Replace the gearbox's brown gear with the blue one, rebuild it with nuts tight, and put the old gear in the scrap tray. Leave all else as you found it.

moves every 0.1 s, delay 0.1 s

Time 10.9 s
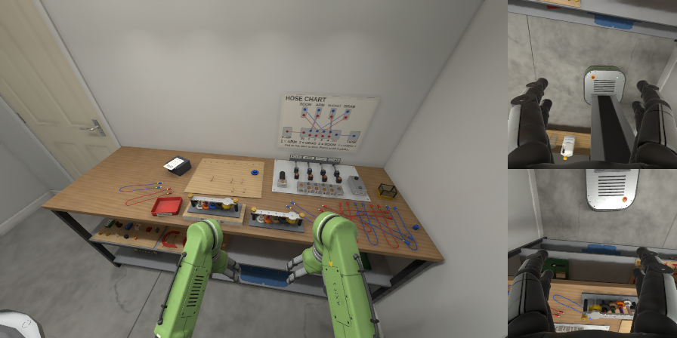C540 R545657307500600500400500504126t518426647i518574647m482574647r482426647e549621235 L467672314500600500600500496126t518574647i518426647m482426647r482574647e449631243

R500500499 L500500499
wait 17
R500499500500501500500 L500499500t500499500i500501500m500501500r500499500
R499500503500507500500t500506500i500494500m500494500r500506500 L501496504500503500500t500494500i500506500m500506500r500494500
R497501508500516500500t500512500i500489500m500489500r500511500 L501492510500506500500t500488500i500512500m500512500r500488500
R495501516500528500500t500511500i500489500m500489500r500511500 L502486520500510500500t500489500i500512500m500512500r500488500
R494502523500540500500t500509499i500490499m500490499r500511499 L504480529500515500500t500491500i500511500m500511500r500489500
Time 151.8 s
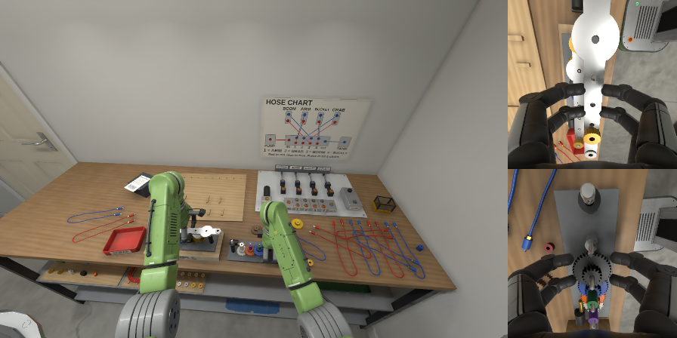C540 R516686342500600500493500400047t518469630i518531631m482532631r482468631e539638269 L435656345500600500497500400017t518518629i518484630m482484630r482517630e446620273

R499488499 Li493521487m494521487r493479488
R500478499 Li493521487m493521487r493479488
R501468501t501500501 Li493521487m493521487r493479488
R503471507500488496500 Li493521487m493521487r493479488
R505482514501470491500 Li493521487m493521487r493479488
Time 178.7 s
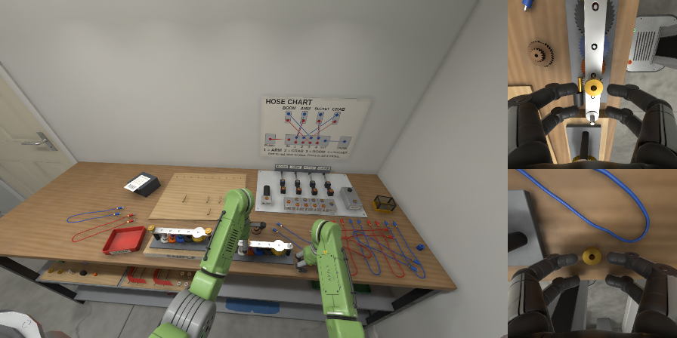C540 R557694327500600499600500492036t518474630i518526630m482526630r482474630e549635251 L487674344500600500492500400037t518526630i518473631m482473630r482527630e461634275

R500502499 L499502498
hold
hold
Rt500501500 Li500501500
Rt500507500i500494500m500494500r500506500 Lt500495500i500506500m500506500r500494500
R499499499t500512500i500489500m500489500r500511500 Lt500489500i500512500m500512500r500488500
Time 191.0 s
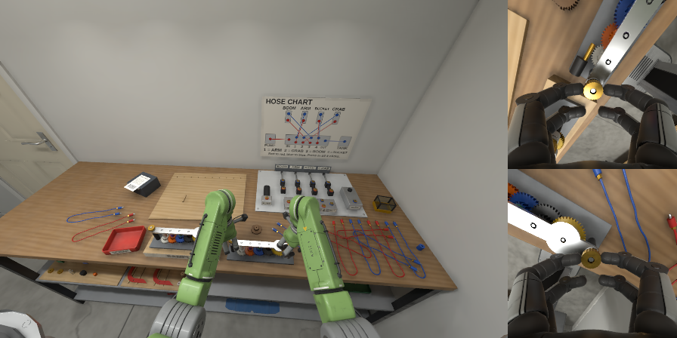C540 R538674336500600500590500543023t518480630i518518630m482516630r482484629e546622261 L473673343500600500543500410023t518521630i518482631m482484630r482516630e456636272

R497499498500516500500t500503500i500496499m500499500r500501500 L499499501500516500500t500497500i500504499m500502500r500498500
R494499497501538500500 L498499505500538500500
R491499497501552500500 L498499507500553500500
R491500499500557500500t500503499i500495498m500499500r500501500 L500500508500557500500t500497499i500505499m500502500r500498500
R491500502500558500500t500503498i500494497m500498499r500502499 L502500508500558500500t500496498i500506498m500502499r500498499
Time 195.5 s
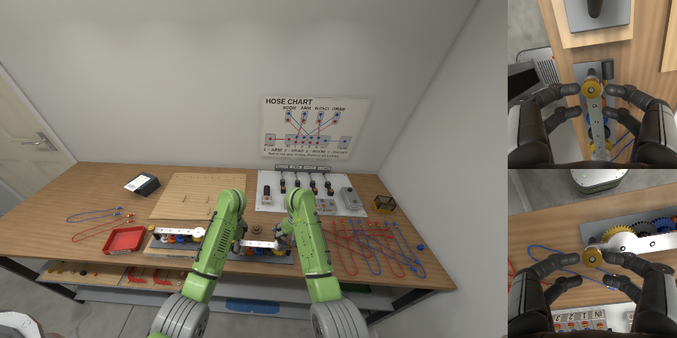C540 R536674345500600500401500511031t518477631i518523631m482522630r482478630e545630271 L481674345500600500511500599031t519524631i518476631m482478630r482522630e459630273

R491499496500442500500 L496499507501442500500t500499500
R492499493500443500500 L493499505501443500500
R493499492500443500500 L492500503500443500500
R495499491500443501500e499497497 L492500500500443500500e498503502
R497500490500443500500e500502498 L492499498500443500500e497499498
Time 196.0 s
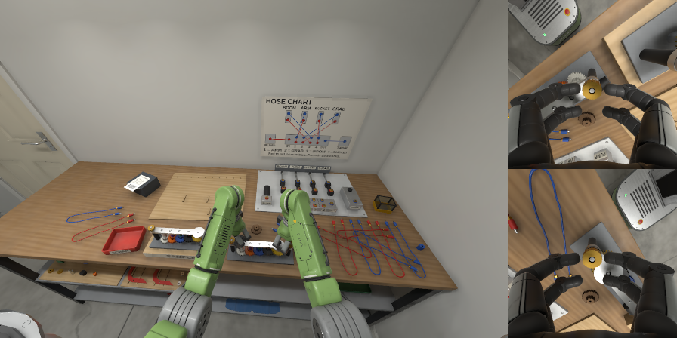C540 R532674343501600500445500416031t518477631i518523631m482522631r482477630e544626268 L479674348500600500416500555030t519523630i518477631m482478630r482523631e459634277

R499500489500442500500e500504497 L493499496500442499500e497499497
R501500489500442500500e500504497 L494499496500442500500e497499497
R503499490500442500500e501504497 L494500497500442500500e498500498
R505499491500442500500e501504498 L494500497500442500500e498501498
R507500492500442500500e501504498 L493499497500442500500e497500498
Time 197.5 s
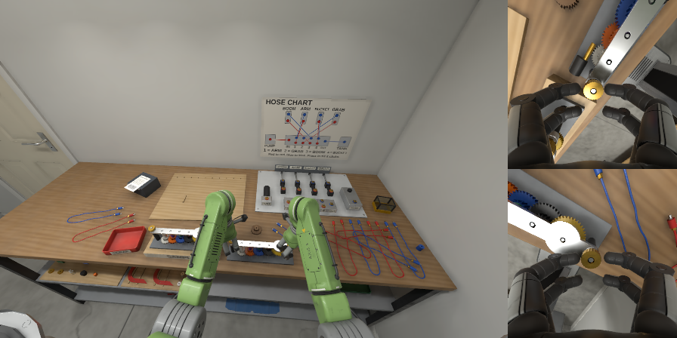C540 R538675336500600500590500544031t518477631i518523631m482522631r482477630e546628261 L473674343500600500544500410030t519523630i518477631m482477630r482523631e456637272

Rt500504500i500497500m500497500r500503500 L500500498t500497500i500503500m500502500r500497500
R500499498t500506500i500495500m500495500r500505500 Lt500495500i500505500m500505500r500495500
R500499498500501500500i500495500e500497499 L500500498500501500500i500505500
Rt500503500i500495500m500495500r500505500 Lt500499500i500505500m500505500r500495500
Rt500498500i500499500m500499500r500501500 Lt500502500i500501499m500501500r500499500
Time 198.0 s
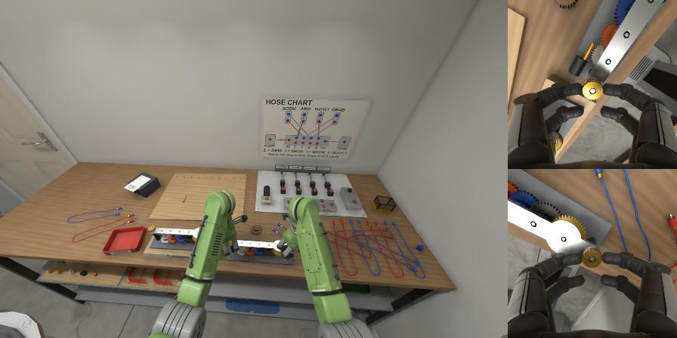C540 R538675336500600500590500543023t518481631i518520631m482519631r482481630e546628261 L473675343500600500543500410023t519519631i518480631m482481630r482519631e456637272

R500500499500501500500t500500498i500496497m500497498r500503498 L500500499500501500500t500500498i500504497m500502498r500497498
R500500499500503500500t500503497i500493496m500495497r500505497 L500500500500503500500t500497498i500507496m500505497r500495497
R499499499500508500500t500505497i500492496m500494496r500506496 L500499500500508500500i500506497m500504498r500496498
R495499498501527500500m500495498r500505498 L499499503500527500500t500498500i500504499m500502500r500498500
R492499497501547500500t500506498i500492497m500495499r500505499 L498499506501547500500i500504499
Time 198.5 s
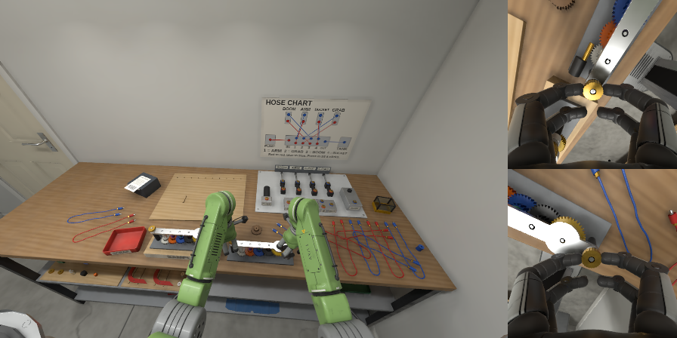C540 R538675336500600500593500538021t518481630i518517630m482513628r482487628e546628261 L473675343500600500538500407021t519519630i518482630m482486628r482514628e456637272

R491499498500556501500i500491497 L499499507501556500500t500498500i500505499
R491499500500557500500t500506498m500497500r500503500 L501499507500557500500t500497499m500501500r500499500
R491499502500558500500 L504499507500558500500t500496498i500506497m500502499r500498499
R492499504500558500500 L506499506500558500500i500507497m500503499r500497499
R494499506500558500500 L507499505500558500500t500496498i500508497m500503499
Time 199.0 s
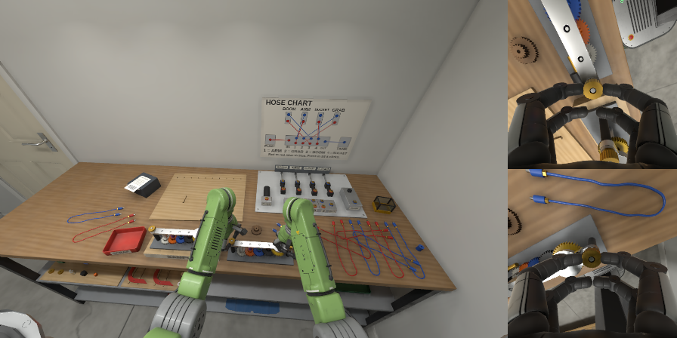C540 R533675336500600500582500442019t518482630i518517630m482508627r482492627e545633263 L473675348500600500442500418020t519519630i518483630m482487629r482513629e457633275

R496500507500558500500t500505498i500492497m500501501r500499501 L508499503501558500500t500495498i500508497m500503499r500497499
R498499508501557500500t500504498i500494497m500503501r500497501 L509499501501557500500t500493498i500510497m500504499r500496499
R499499508501557500500t500503499i500495498m500504502r500496502 L509499499500558500500i500510496
R501499508500558500500i500496499m500504502r500496502 L509499497500558500500
R504499508500558500500t500503499 L508500496500557500500
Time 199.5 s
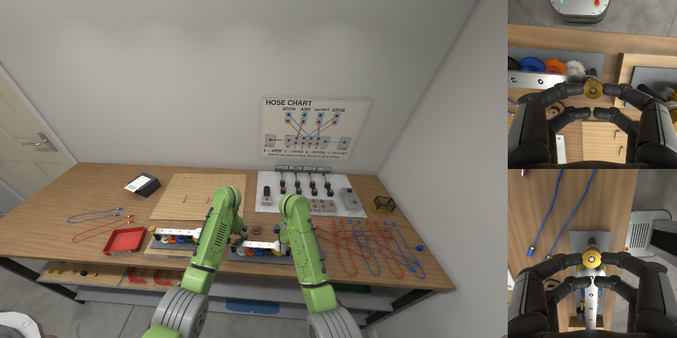C540 R531675341500600500486500401020t518482630i518517631m482510628r482490628e543637269 L478675349500600500401500515019t519518631i518483631m482492627r482508627e458628276

R506500506500557500500t500504498i500494497m500499499r500501499 L507500494500557500500t499495497i500508497m500498501r500502501
R507500505500557500500t500505498i500492496 L506500492500558500500t499496498i500507498m500497502r500503502
R508500504500558500500m500497498r500503498 L505500491500558500500t500497498i500505498m500496502r500504502
R509499502501558500500t500506498i500490496m500497499r500503499 L503499490500557500500t500497499m500496502r500504502
R510499499501557500500m500497499r500503499 L501500490500557500500t500498499i500504498
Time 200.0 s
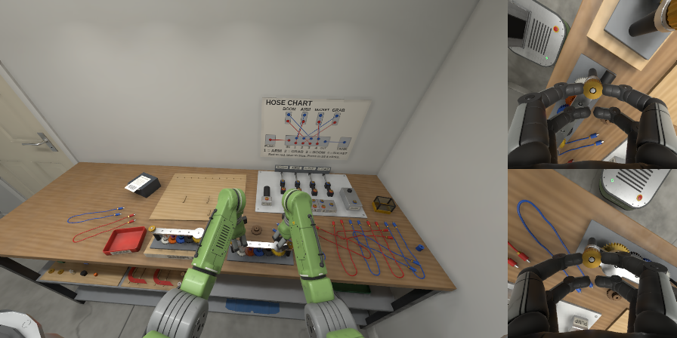C540 R534675345500600500405500468020t518482631i518517631m482510628r482490628e544640274 L481675346500600500468500595019t518518631i518483631m482490628r482510629e459625273

R510499498500557500500t500506497 L499500490500558500500t500497498i500505498r500501500
R509500496500557500500t500505498i500491496m500499500r500500501 L497499490500557500500t500496498i500507497m500502499r500498499
R508500494500557500500t500503498i500492496m500502501r500498501 L495500491500557500500t500494497i500510496m500504497r500496497
R507499492500558501500t500502499i500494498m500504502r500496502 L493500493500558500500t500493497i500511495m500505497r500495497
R505500491500558500500i500495498m500505502 L492499494500558500500e497502495
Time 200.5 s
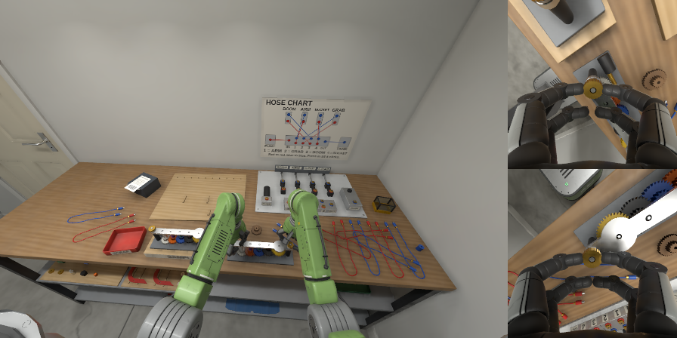C540 R539675344500600500428500569019t518482631i518518631m482508627r482492628e545641272 L480675342500600500569500573019t518518630i518483631m482489628r482511629e457621268

R503500490500558500500t500502499i500496498r500496501 L492499496500558500500
R501500489500557500500 L491500498500558500500i500510496
R499500490500557500500t500503499i500493497m500499500r500501500 L491500500500558500500t500495497i500508496m500499501r500502501e498503501
R497500491500554500500t500505498i500490496m500496498r500504498 L493500502500553500500t500496498i500507498m500497502r500503502e499506503
R497500494500534500500t500506497i500489495m500495497r500505497 L496499502500533500500t500497498i500506498m500496502r500504502
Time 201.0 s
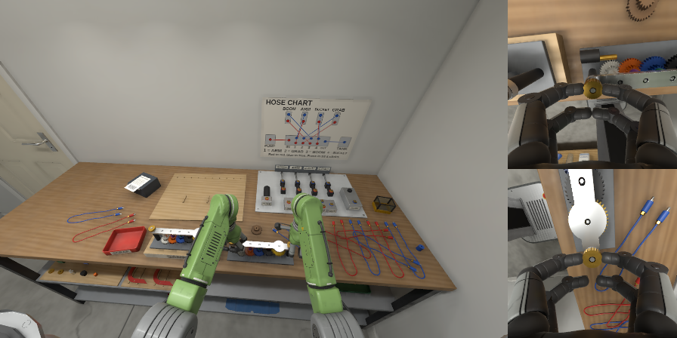C540 R540675339500600500528500596020t518482631i518518631m482512629r482487629e546640268 L475675340500600500596500471019t518518631i518483631m482492627r482508627e456620266

Rm500496498r500504498 L499499500500512500500t500497499i500505498m500496502r500504502
Lt500498499
R500499499500500500500 Lt500497499r500501501
Rt501505498i500491496m500501501r500499501 Lt500495498i500508497m500502499r500498499
Rt501504498i500492496m500502501r500498501 Lt500494497i500510496m500504498r500496498
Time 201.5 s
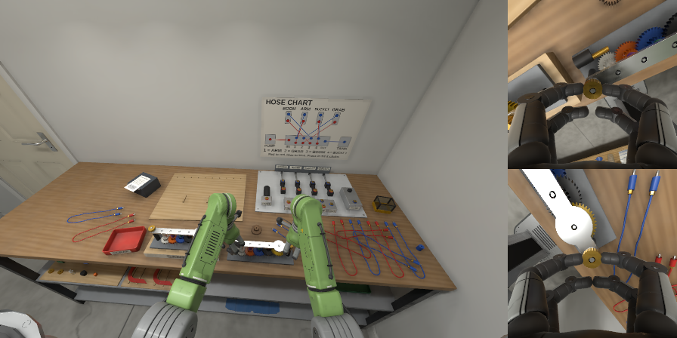C540 R539675338500600500556500583019t518482631i518517631m482508627r482492627e546640266 L474675341500600500583500444020t518518631i518482631m482488629r482512629e455621267

Rt500502499i500495498 Lt500495498i500508497
R500500499500498500500t500501500i500498500m500500499r500500499 L501500499500498500500t500499499i500503499m500499500r500501500
R500500500500492500500t499500500i500501500m500499499r500501499e500496499 L501500499500493500500t500501500i500499500m500497501r500503501e500502501
R502499502500473500500t500499500m500500499r500500499 L504500497500473500500t500502500i500499500m500495502r500505502
R504500506500453500500t500498499i500501499m500502500r500498500 L507500496500453500500t500502500i500498500m500496501r500505501
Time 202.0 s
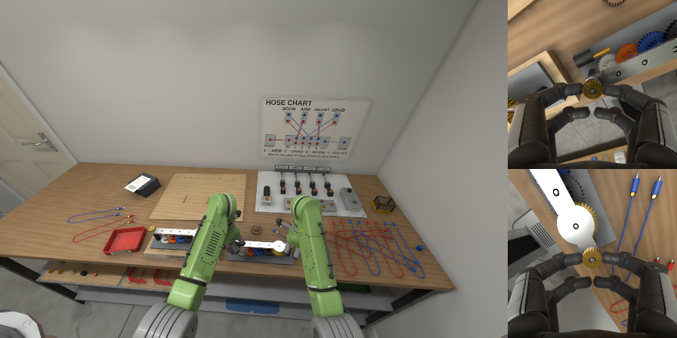C540 R540676338500600500546500589022t518482631i518519631m482508627r482491627e546640266 L475676341501600500588499453021t518519631i518481631m482489628r482511628e455622267

R502500508501444500500t500497499i500501499m500503500r500497500 L508500497500444500500t500503500i500498500m500496501r500504501
R499499508501442500500t500494500i500505499m500508501r500492501 L509499499500442500500t500506500i500495499m500492500r500508500
R497499508500442500500t500496500i500506499m500511502r500489502 L509499502500442500500t500504500m500492501r500508501
R495499507500442500500t500498500i500504500m500510503r500490503 L508499503500442500500t500501500i500498499
R494498506501442500500t500501500i500500501m500507503 L506499505500442500500m500496501
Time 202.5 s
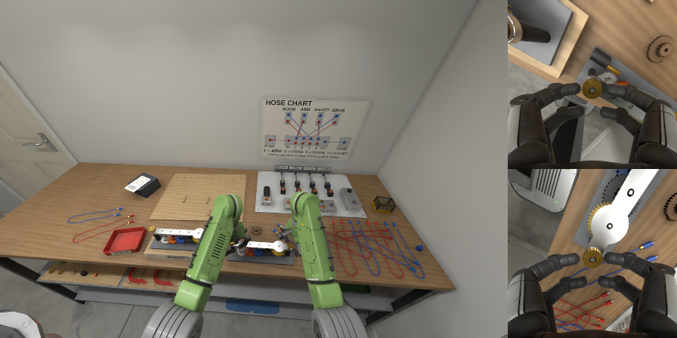C540 R540676343500600499445500584033t518476631i518524630m482517628r482483628e546636269 L479676341500600500584500555032t518524631i518476631m482480630r482520630e457627268

R493499505501442500500m500504502r500496502 L505499507500442500500i500501500
R491499503500442500500i500498500 L504499508500442500500
R491499500500443500500 L502500508500442500500
R491499498501443500500 L499500508500442500500
R491499496501442500500 L497499508501442500500
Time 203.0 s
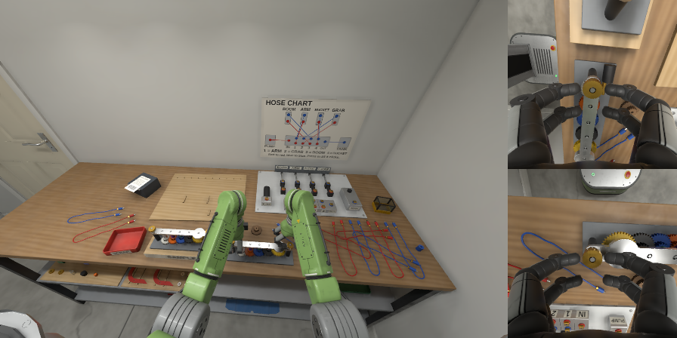C540 R535676345500600500401500490031t518477631i518523631m482522630r482477630e545631270 L481676345500600500489500599030t518523631i518477631m482477630r482522630e459631273

R491499494500442500500 L495499506501442500500
R492499493500442500500 L493499504500442500500
R494500491500442500500 L492499502500443499500
R496500491500443500500 L491499499500443499500
R498499490500443500500 L492499497500443500500
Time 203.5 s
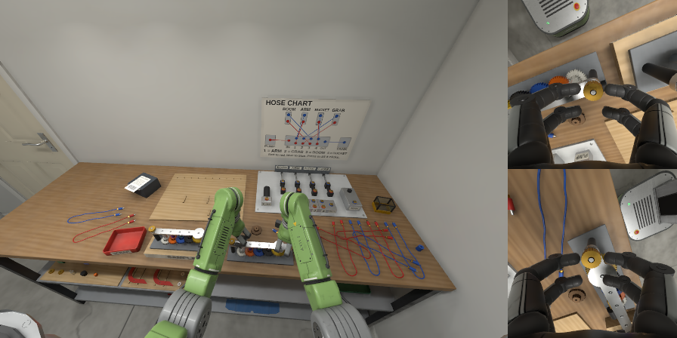C540 R531676342500600500465500406030t518477631i518523631m482522630r482477630e544627267 L478676348500600500406500535030t518523631i518477631m482477630r482522630e459635277

R500499489500442500500 L494500496500443500500
R502500490500442500500 L495500496500443500500
R504499491500442500500 L494499497500442500500
R506499492500442500500 L493499498500442500500
R508500493500442500500e503500493 L493499497500442500500
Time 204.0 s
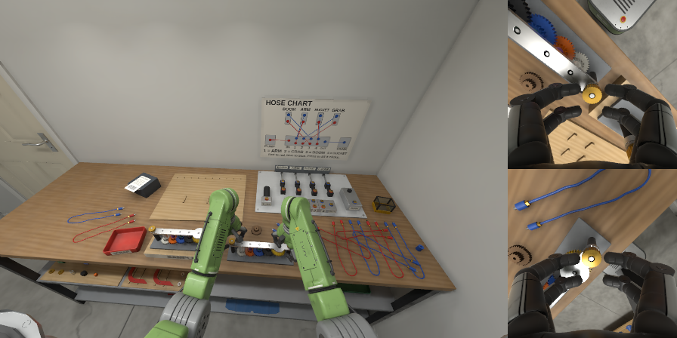C540 R532676337500600500567500426030t518477631i518523631m482522630r482477630e544623262 L475676347500600501426500433030t518523631i518477631m482477630r482522630e458640277

R509500495500443500500 L494500494500442500500
R509499497500442500500e502503498 L495500492500442500500
R509498499500442500500 L498499490500442500500
R508500501500446500500 L501499491500446500500
R505500501500467500500 L502500494500467500500
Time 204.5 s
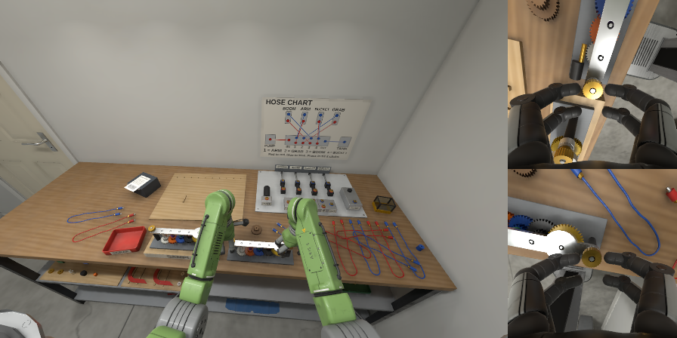C540 R537675336500600500597500525030t518477631i518523631m482522630r482477630e546622260 L472675344500600500526500403030t518523631i518477631m482477630r482522630e456640274

R502499500500488500500 L501500497
hold
hold
R499500499t500503500i500497500m500497500r500503500 Lt500497500i500503500m500502500r500498501
R499500499501501500500t500505500i500495500m500495500r500505500 Lt500494500i500505500m500505500r500496501
Ri500495500e500506501 Lt500495500i500505500r500495500
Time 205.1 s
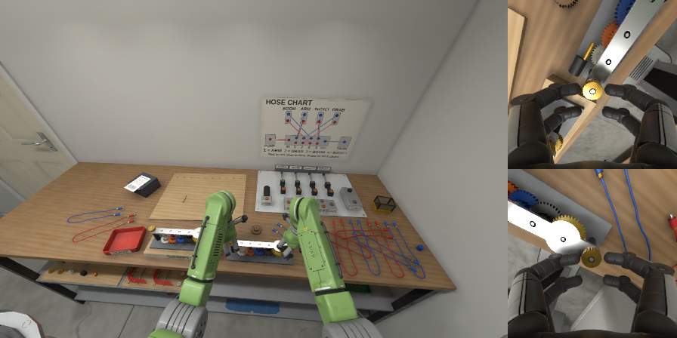C540 R538675336500600500590500544029t518478631i518523630m482522630r482478630e546620260 L473675343500600500544500410029t518523631i518477631m482477630r482522630e456640273

R499500499500501500500t500503500i500495500m500495500r500505500 Lt500497500i500505500m500505500r500495500e499497500
Rt500498500i500499500m500499500r500501500e500504503 L500500500500501499500t500502500i500501500m500505501r500495500
R500500499500501500500t500500499i500496498m500498499r500502499 Lt500500498i500503498m500502499r500498498
R500500499500503500500t500502498i500493496m500495497r500505497 L499500500500502500500t500497497i500506496m500504497r500496497
R498499499500508500500t500504498 L499499500500508500500t500495497i500508496m500505496r500495496
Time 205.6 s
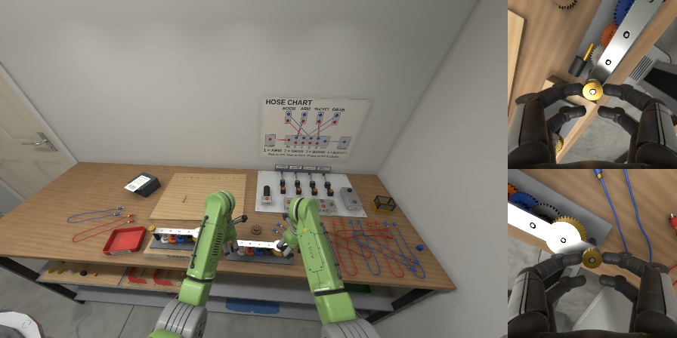C540 R537675336500600500591500542023t518480631i518519631m482517630r482483630e546622260 L473675343501600500543500410023t518520631i518481631m482484631r482516630e456640273

R495499497500527500500t500502499i500495498m500497499r500503499 L498499503501528500500
R492499496500547500500t500504499i500493498m500497500r500503500 L497498506501547500500t500494498i500508497m500505498r500495498
R490499498500556500500t500504499i500492498m500497500r500503500e498506502 L499498507500556500500t500494498
R490499500500557500500t500505498i500491497m500497499r500503499 L501499508500557500500t500493498i500509497m500503500r500497500
R491499503500558500500m500497499r500503499 L503499508501558500500
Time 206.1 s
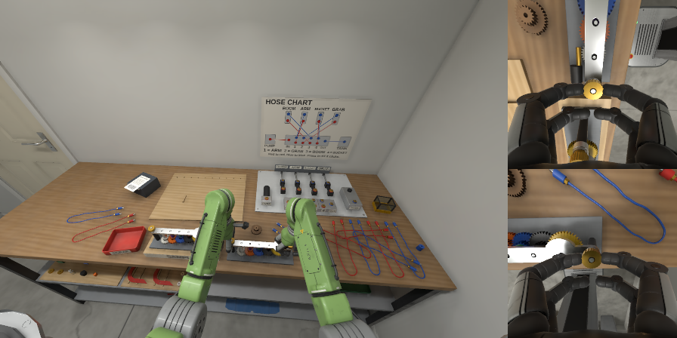C540 R535676336500600500598500482020t518481630i518517630m482511628r482489628e545625260 L472675346500600500483500402019t518518630i518483630m482490627r482510626e456637274

R492500505500558500500i500491496 L505499507501558500500
R493499506500558500500 L507499505500558500500
R495499507500557500500 L508499504500557500500
R497500508500558500500 L508500502501558500500t500495498i500507497m500498501r500501501
R499499509501558500500 L509499500501558500500t500496498i500506498m500497502r500503502
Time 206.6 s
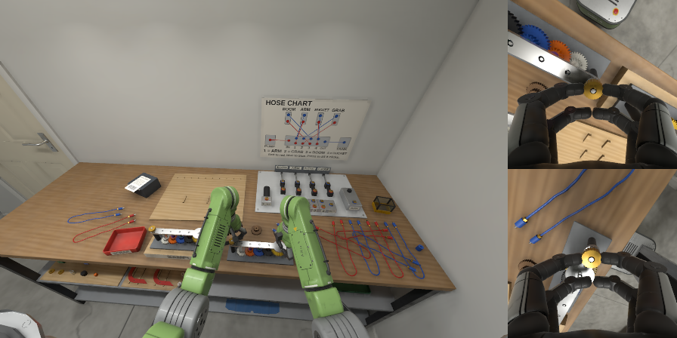C540 R531676339500600500529500404020t518482630i518517630m482508627r482491627e544630265 L475676350500600500404500470019t518518631i518483631m482492627r482508627e458633277

R501499509501558500500t500504498i500493496m500502500r500498500 L509499498500558500500t500497499i500505498m500496502r500504502
R503499508500558500500t500503498i500494497m500502501r500498501 L508500496500558500500
R505499507500558500500m500503501r500497501 L507500494500558500500t500498499i500504498m500497501r500503501
R507500506500558500500m500501500r500499500 L506500492500558500500t500497498i500506497m500499500r500501500
R508499504500557500500t501505497i500492496m500499499r500501499 L504500491500557500500t500496498i500508496m500502499r500498499
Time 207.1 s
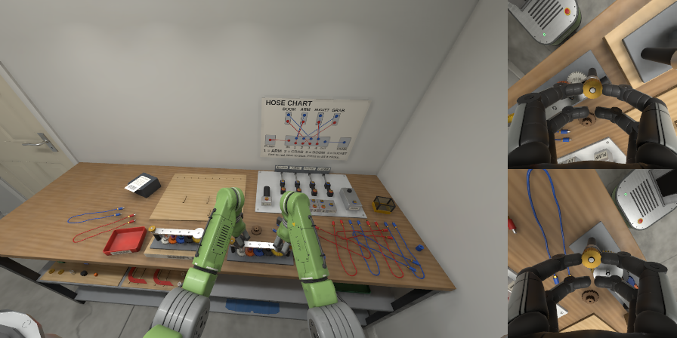C540 R532676344500600500428500431020t518481630i518517630m482510628r482490628e543634270 L480676348500600500430500572020t518518631i518482631m482488629r482512629e459629275

R509499502500557500500t501505498m500498499r500502499 L502499490500557500500t500494497i500510495m500504498r500496498
R509499500500557500500 L501499490500557500500m500504498r500495498
R510499498500558500500t500507498i500489496m500496500r500504500 L499500490500558500500i500510496
R509499496500558500500r500503500 L496499490500558500500
R508500494500557500500 L495499491500558500500
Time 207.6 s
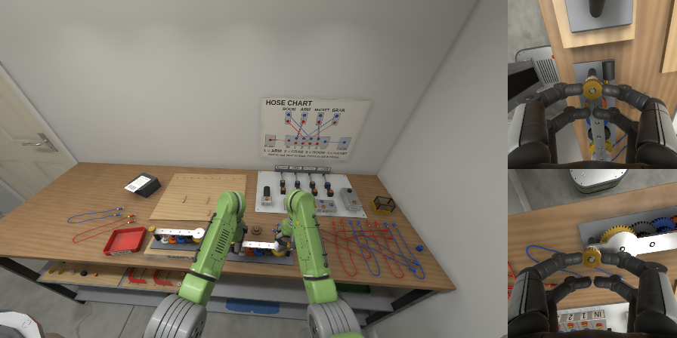C540 R537676345500600500405500532019t519482630i518517630m482509627r482491627e545639272 L481676343500600500532500595019t518517630i518482631m482491627r482508627e458626270

R506500492500557500500i500491496m500501500r500499500 L493500493500557500500t500496498i500509496m500499501r500502501
R505500491500558500500t500505498i500493497m500503501r500498501 L492500494500558500500t500497499i500507497m500498502r500503502
R503500490500557500500t500504499i500494498m500504502r500497502 L491500496500558500500t500498499i500506498m500496502r500504502
R501500489500557500500t500503499i500495498r500496502 L491499498501558500500t500498499i500505498r500504502
R498500490500557500500m500503501 L491499501501558500500t500498499i500504498m500497501e498503501
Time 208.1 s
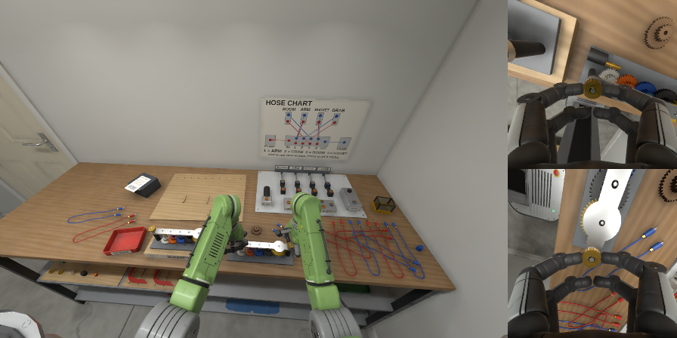C540 R540676341500600501486500599020t519482631i518517631m482509628r482491628e546642269 L477676340501600500599500515019t518518631i518482631m482490628r482510628e456621266

R496500491500554500500t500502499i500495498r500497501 L492500503500554501500i500505498
R497500494500534501500m500502501 L496500502500533501500t500496498i500507497m500501499r500499499
L499499500500511500500t500494498i500510496m500504498r500496498
R499500499500501500500t500504498i501493497m500499499r500502499 L500499500500502500500t500494497i500510495m500505497r500495497
Rt500505498i501491496m500497498r500504498 Lm500504498r500496498
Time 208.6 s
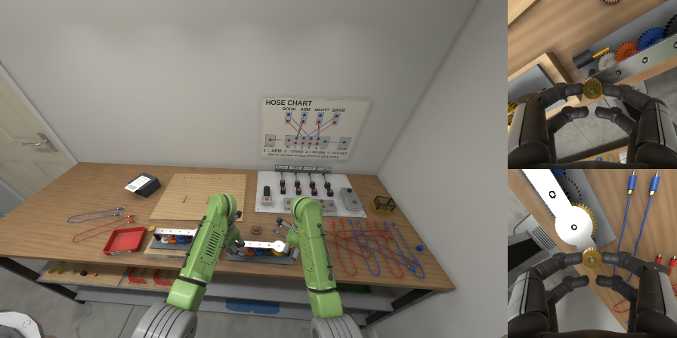C540 R539676338500600501556500583020t519482631i518518631m482512630r482487630e546641266 L474676341500600500583500444019t518518631i518482631m482488628r482511628e455621267

Ri501490496m500496498 Lr500498499
Rt500504498i501492497 L500499499500499500500t500496498i500507497m500500501
R500500500500498500500t500501499i500497499m500501500r500499500 L501499499500498500500t500499499i500503499m500499500r500501500
R500500500500492500500t500499500i500501500m500503501r500497501 L502499499500492500500t500501500i500499500
R502500503500473499500t500498500i500502500m500504501r500496501 L504499498500473500500t500501500i500499500m500498500r500502500
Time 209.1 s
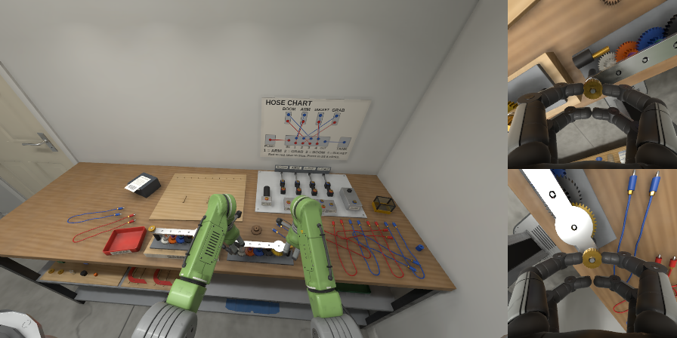C540 R539676338500600500555500584020t519482631i518518631m482509628r482491628e546641266 L474676341500600500584500445019t518518631i518482631m482492627r482508627e455621267

R503500506500453499500t500498500i500502500m500504501r500496501 L507500496500453500500t500502500i500498500m500497501r500503501
R502499508500443500500t500497500i500502500m500504501r500496501 L509500497500443500500t500502500i500498500m500496501r500504501
R500499508500442500500t500495501i500505500m500508501r500492501 L509500499500442500500t500506500i500495499m500492501r500509501
R498499508500442500500t500496500i500504499m500509501r500491501 L509499501500442500500t500504500i500495499m500490502r500511502
R495499507500442500500t500499500i500502499 L508499503500442500500t500502499i500497499m500491502r500509502
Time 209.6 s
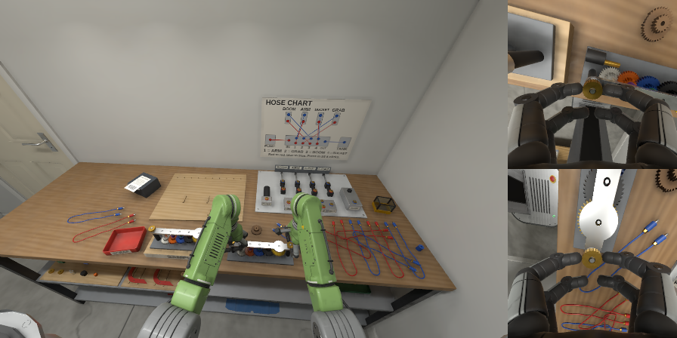C540 R540676341500600500476500597028t519478631i518522632m482515629r482485629e546638269 L478676340500600500597500524027t518522631i518479631m482487628r482512628e456625267

R493498506501442500500 L507499505500442499500t500499500i500501500m500494502r500506502
R492499505501442500500i500499500 L505500507500442499500i500501500
R492499502500443500500 L503500508500442500500m500498501r500502501
R491499500500442500500 L501499508500442500500
R490499498500442500500 L500499508500442500500
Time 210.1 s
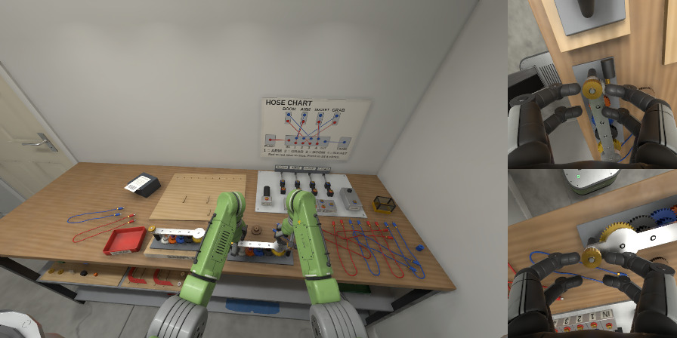C540 R537676345500600500402500522031t519477631i518523631m482522630r482477630e545633271 L481676344500600500522500598030t518523631i518477630m482478630r482522630e458629272

R491499497501443500500 L497499508500442500500
R492500495501443500500 L495499506500442500500
R493499493500442500500 L493499504500443500500
R494499491500442500500 L492499502500442500500
R496499490500443500500 L492499499500442500500
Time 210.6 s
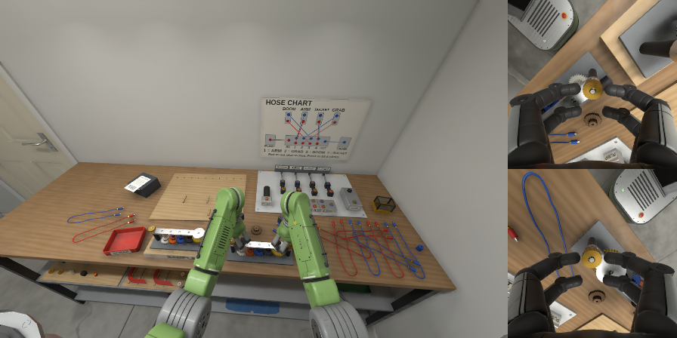C540 R532676343500600500436500423030t519477631i518523631m482522630r482477630e544629269 L479676348500600500423500564030t518523631i518477630m482477630r482522630e459633276

R498500490500443500500 L492500497500443500500
R500500489500443500500 L493500496501443500500
R502499490500442500500 L494500496500443500500
R504499491500442500500 L494499497500443500500
R506499492500442500500 L494499498500443500500
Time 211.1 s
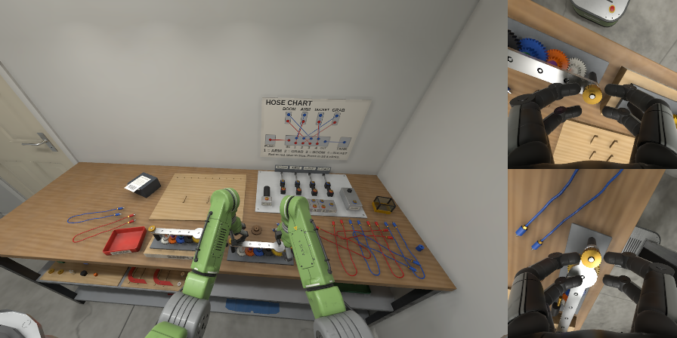C540 R531676338500600500540500408030t519477631i518523631m482522630r482477630e544625263 L475676347500600500408500460030t518523631i518477630m482477630r482522630e458638276

R508500493501442500500 L493500497500442500500
R508500495500443500500 L493499494500442500500
R509499497500442499500 L495499491500442500500
R509499499500442500500 L499500491500443500500
R508500501500446500500 L502500491500447499500
